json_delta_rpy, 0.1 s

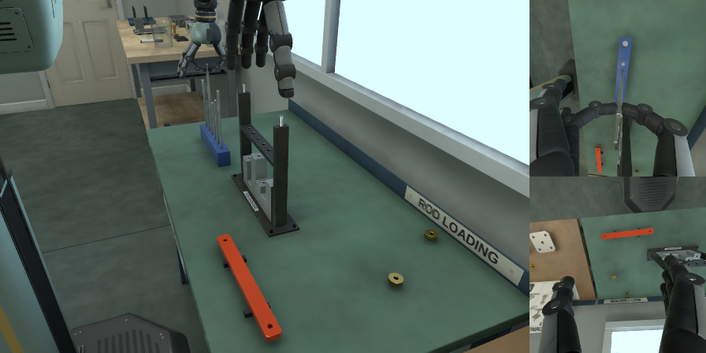R 396 -364 440, 0 0 -100, 0 100 0, 126, tips 0 -75 145, 23 74 147, 0 74 147, -23 74 147. L 471 340 263, -7 0 -100, 100 0 -7, 2, tips 0 13 129, 23 -79 144, 0 -7 130, -23 -79 144. Base. Camera 213 -847 570, 31 81 -49, 93 -36 -1

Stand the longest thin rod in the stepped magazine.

{"left": {"position": {"x": 0.2, "y": 0.2, "z": 14.8}, "grip": 0.00}}
